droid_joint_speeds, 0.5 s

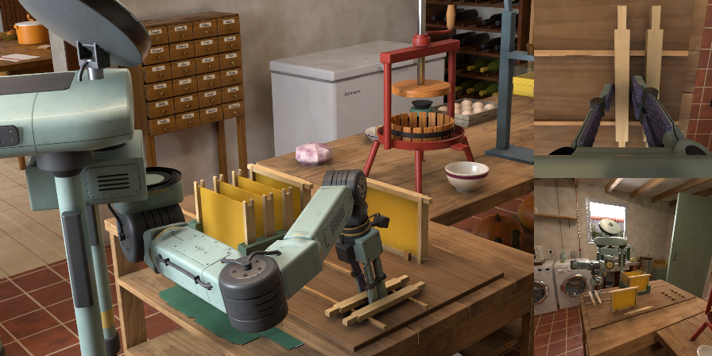R joints 71 90 -79 128 -90 85 28, 652 -19 859, 22 12 -97, 49 -87 0, 31. Torso joints 615. Base. Camera 243 -1408 1583, 14 94 -31, 99 -16 -5

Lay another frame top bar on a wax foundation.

[0.00, 0.00, 0.00, 0.00, 0.00, 0.00, 0.00, 1.00, 0.000, 0.000, 0.000, 0.000]
